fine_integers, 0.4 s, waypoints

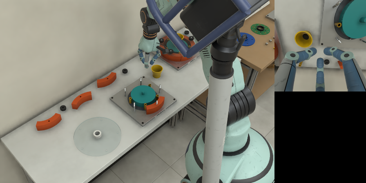R 437 -179 945, 2 3 -100, 55 83 3, 21, tips 0 -18 147, 16 9 147, -16 9 147. Base. Camera -211 755 1932, 42 -55 -72, -79 -61 1
43717,-17856,94531,9017,29959,485,2098,0,-1842,14703,1578,893,14657,-1641,942,14683,0,0,0

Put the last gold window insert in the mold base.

47099,-21031,94915,15167,27204,312,2110,0,-1852,14703,1593,890,14654,-1647,956,14680,-2,-16,0
